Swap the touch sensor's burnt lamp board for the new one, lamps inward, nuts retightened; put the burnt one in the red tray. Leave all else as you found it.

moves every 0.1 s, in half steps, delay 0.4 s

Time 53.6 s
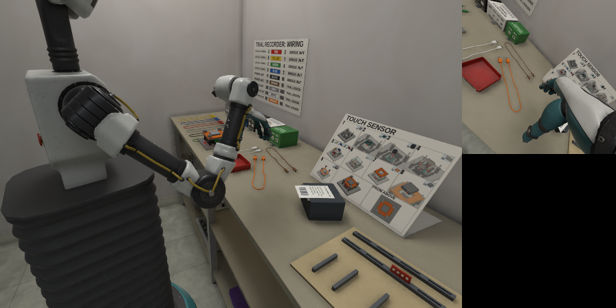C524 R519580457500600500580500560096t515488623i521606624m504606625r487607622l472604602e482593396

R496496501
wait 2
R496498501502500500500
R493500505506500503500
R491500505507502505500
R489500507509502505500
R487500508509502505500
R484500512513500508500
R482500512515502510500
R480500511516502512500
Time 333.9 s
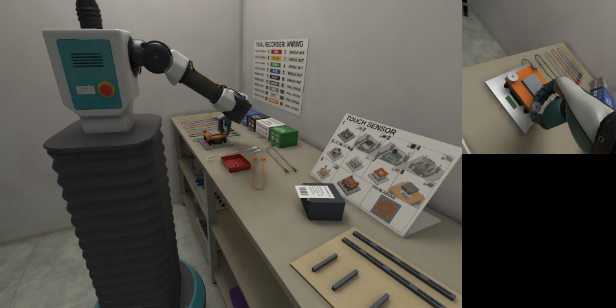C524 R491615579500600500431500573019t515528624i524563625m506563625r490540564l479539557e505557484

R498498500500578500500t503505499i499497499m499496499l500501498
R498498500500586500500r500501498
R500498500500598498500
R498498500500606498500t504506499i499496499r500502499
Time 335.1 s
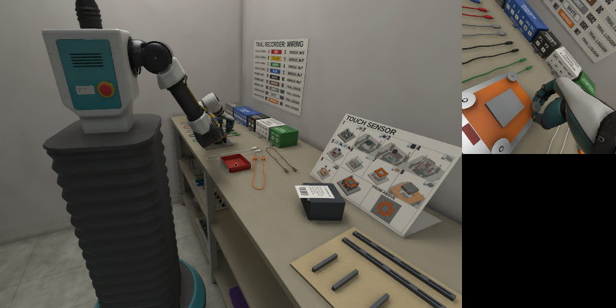C524 R492615579499600501579500562018t512529624i524562625m506562625r490542557l478542552e473583484

R496496497498548500500t499500500i501500500m500499500
R497496495t498497499i500503500m500501499
Rt499495500i500505500m500503500
Rt499494500i500508500m500506499r500499502l500500501
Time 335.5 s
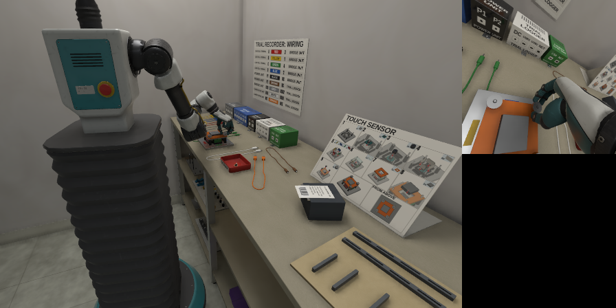C524 R492615579500600501599500484018t516529624i524561625m506563625r489543556l478542551e457581505

Rt500494500i500506500m500505500r501497503l500499503
Rt500494500r500498506
Rt500493500r500499504l501498505
Rt500493501l501500503
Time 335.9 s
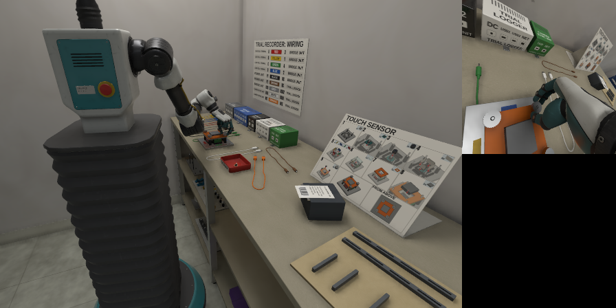C524 R492615579500600500596500471022t515527624i524564625m506565625r489543556l478542551e456580507

Rr500500502l500501503
Rt500493502r500500502l500500502
Rt500492502r500500502
Rr500500502
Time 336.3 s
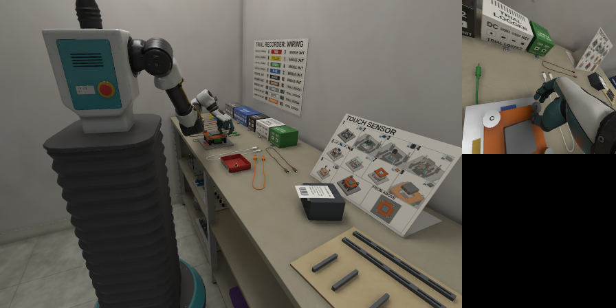C524 R492615579500600500596500471029t515525623i524569625m506570625r490540561l478540555e456580507

R496494499t501484501i500507500m500507500r500500502l501500501
R496476499t501472499i500516500m500516500r500500502l501500501
R496448501500494500500t501469498
R498410502500462500500t500478498l500499501
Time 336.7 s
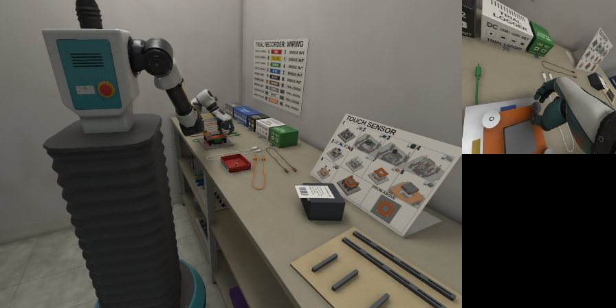C524 R492615579500600500596500471030t515525624i524569625m506570625r490540564l478540558e456580507

R508384503500432500500t499502500
R522400503500426500500t499511501
R529432508500438500500
R523468507500464500500
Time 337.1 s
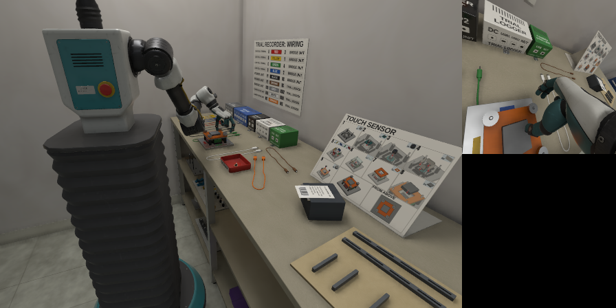C524 R491609579500600500597500475071t516498624i524584625m506585625r490540566l479540559e457579508

Rt500502500
hold
hold
hold
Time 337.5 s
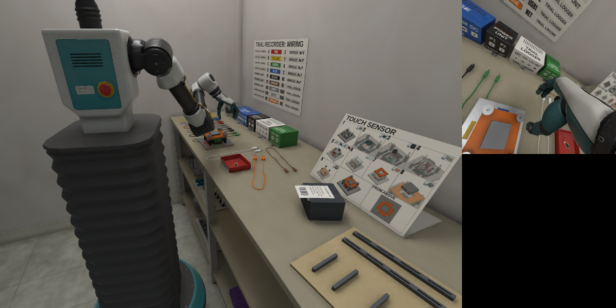C524 R496592581500600500598500520064t515506624i524585625m506586625r490540566l478539560e468578503

hold
hold
R501496496
hold
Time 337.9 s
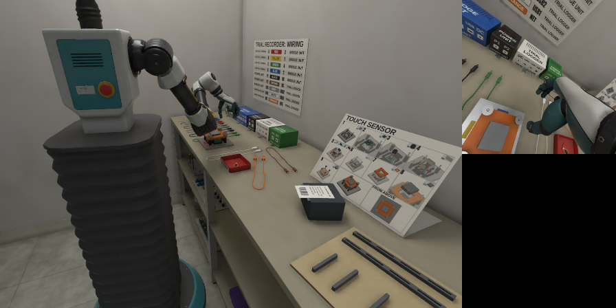C524 R496591581500600500597500523063t515507624i524585625m506586625r490540566l478539560e470578503

R499496496
hold
hold
hold
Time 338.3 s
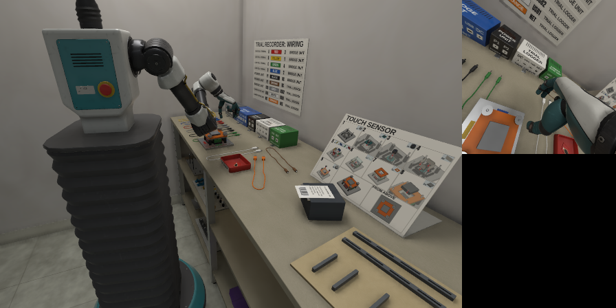C524 R497591581500600500597500523063t515507624i524585625m506586625r490540566l478539560e471578502

hold
hold
hold
hold
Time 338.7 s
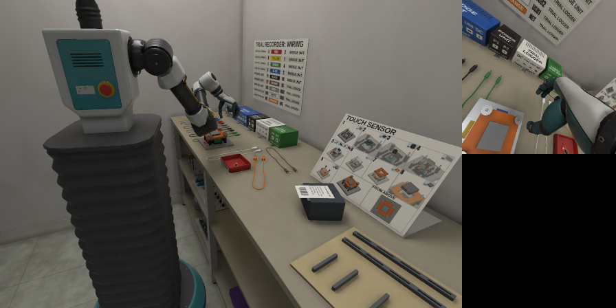C524 R496591581500600500597500522063t515507624i524585625m506586625r490540566l478539560e471578502

hold
hold
hold
hold
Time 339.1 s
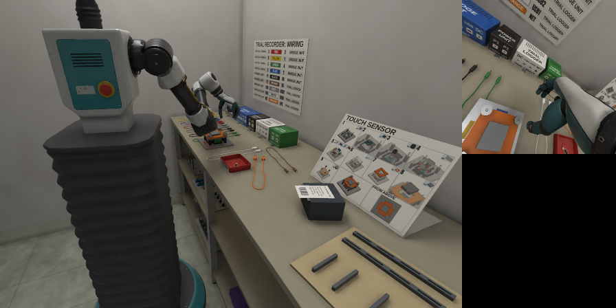C524 R497591581500600500597500522063t515507624i524585625m506586625r490540566l478539560e471578502

done
